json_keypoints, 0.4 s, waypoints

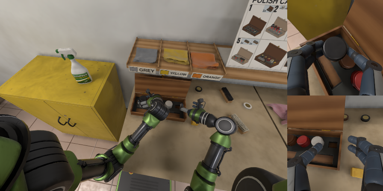R 502 -205 944, 81 14 -58, 17 -99 0, 58, tips 0 -38 145, 12 37 147, -12 37 147. L 531 70 902, 43 61 -67, 81 -58 0, 47, tips 0 32 145, 12 -32 146, -12 -32 147. Base. Camera 105 10 1531, 59 9 -80, 14 -99 0
{"right": {"points": [405.1, -221.6, 1013.2, 495.1, -166.5, 944.2, 508.5, -243.0, 944.1], "thumb": [0.0, -37.9, 145.4], "index": [11.5, 36.7, 146.8], "middle": [-11.5, 37.0, 146.7]}, "left": {"points": [479.3, -2.3, 982.4, 558.6, 50.7, 902.2, 503.8, 90.1, 902.5], "thumb": [0.0, 32.3, 145.0], "index": [11.5, -32.3, 146.3], "middle": [-11.5, -32.3, 146.6]}, "base": [0.0, 0.0, 0.000]}

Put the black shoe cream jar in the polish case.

{"right": {"points": [405.2, -221.6, 1013.1, 495.2, -166.5, 944.1, 508.6, -243.0, 944.1], "thumb": [0.0, -37.7, 145.5], "index": [11.5, 37.2, 146.9], "middle": [-11.5, 37.3, 146.8]}, "left": {"points": [500.0, 15.4, 972.9, 571.9, 75.1, 893.2, 528.2, 104.5, 893.2], "thumb": [0.0, 19.0, 142.1], "index": [11.5, -21.4, 144.3], "middle": [-11.5, -21.4, 144.7]}}
